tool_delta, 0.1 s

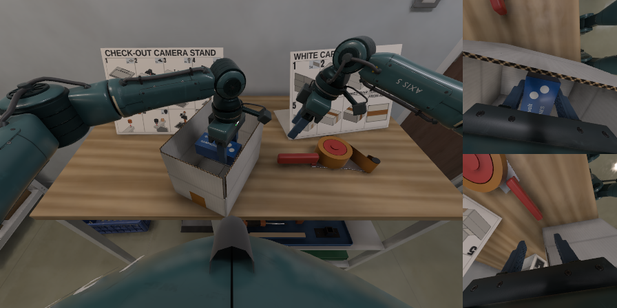R 177 347 414, -30 95 9, -37 -3 -93, 56. L -8 390 361, 0 100 0, -44 0 -90, 55. Base. Head 0 48. Camera 1361, 0 74 67, 100 0 0

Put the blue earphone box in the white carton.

R500500499 L499500520500500500490
